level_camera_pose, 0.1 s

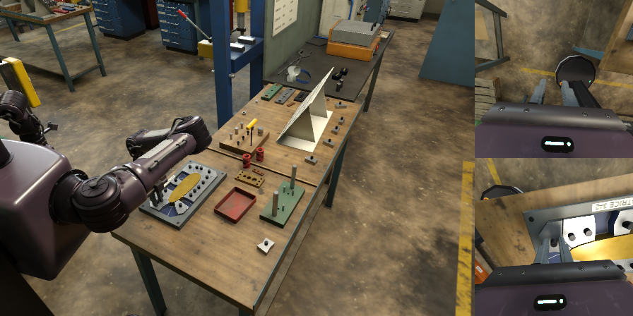R -331 921 864, 4 100 -3, 56 0 83, 20. L -697 761 866, 0 100 0, 90 -1 -43, 31. Base. Camera 1826, -1 63 77, 100 2 0
R417730466504600497556500583020 L326690467500600500590499457031 B500500500

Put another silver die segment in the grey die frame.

R418726466504600497555500583020
